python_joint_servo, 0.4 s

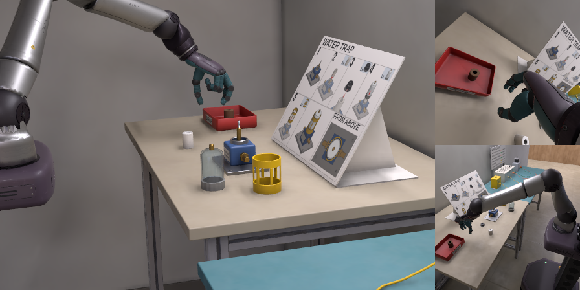R joints -56 41 -30 76 -14 44 62, 597 313 96, 0 0 -100, 96 -29 0, 46, tips 15 16 125, 24 77 126, 6 78 125, -10 40 66, -22 39 59. Torso joints 598. Base. Camera 137 -1566 494, 23 94 -26, 97 -25 -3
arm.servo_j([-0.982, 0.719, -0.520, 1.331, -0.247, 0.767, 1.082])
arm.gripper.move(0.046)
arm.move_thumb(0.015, 0.016, 0.125)
arm.move_index(0.024, 0.077, 0.126)
arm.move_middle(0.006, 0.078, 0.125)
arm.move_ring(-0.010, 0.040, 0.066)
arm.move_little(-0.022, 0.039, 0.059)
torso.move(0.598)
base.move(0.000, 0.000, 0.000)

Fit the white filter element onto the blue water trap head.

arm.servo_j([-1.088, 0.608, -0.627, 1.546, -0.298, 0.757, 1.232])
arm.move_thumb(0.015, 0.016, 0.124)
arm.move_index(0.024, 0.078, 0.125)
arm.move_little(-0.021, 0.039, 0.058)
